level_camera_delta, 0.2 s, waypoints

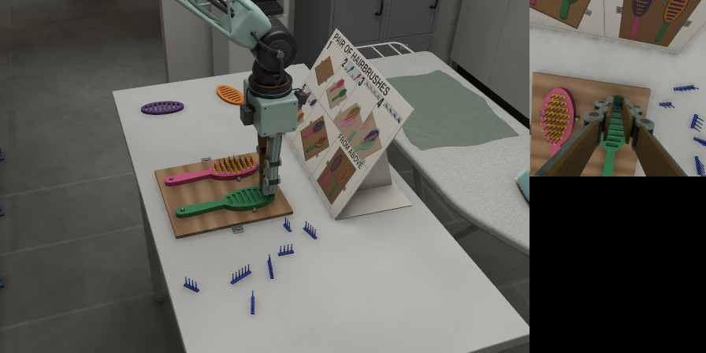R 18 844 1103, 0 100 0, 33 0 -95, 17. Base. Camera 1779, 1 60 80, 100 -1 0

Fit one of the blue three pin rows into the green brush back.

R500504500500500500483 B500500500
